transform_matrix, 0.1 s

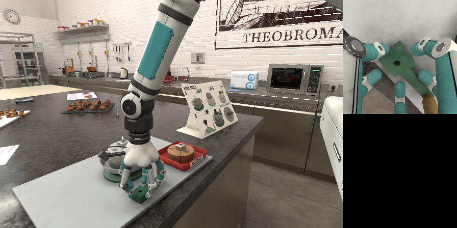R 571 76 45, 0 1 -100, -9 -100 -1, 59, tips 0 -38 147, 36 -12 147, 22 31 147, -22 30 147, -36 -12 147. Camera 229 457 411, 51 -82 -27, -85 -53 -1
matrix: 0.996 -0.086 -0.003 0.571 -0.086 -0.996 0.006 0.076 -0.003 -0.006 -1.000 0.045; gripper: 0.059; thumb: 0.000 -0.038 0.147; index: 0.036 -0.012 0.147; middle: 0.022 0.031 0.147; ring: -0.022 0.030 0.147; little: -0.036 -0.012 0.147

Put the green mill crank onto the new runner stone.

matrix: 0.996 -0.085 -0.001 0.571 -0.085 -0.996 0.006 0.076 -0.001 -0.006 -1.000 0.036; gripper: 0.060; ring: -0.022 0.031 0.147
